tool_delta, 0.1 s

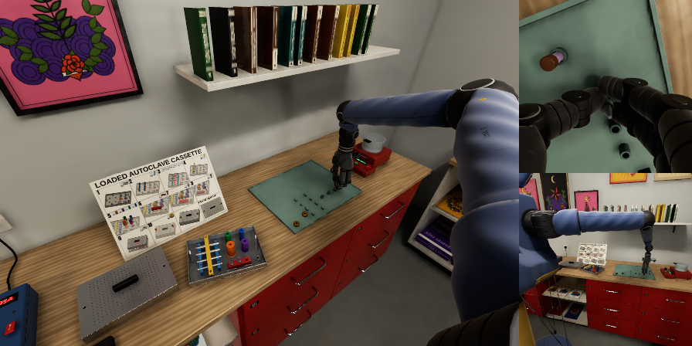R 369 706 880, 1 100 -4, 22 -4 -97, 0, tips 0 -12 175, 15 2 174, -15 14 179. Base. Camera 755, 0 59 81, 100 0 0

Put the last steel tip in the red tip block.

R495506481500500500500t500510495i500498500m500486495 B500500500
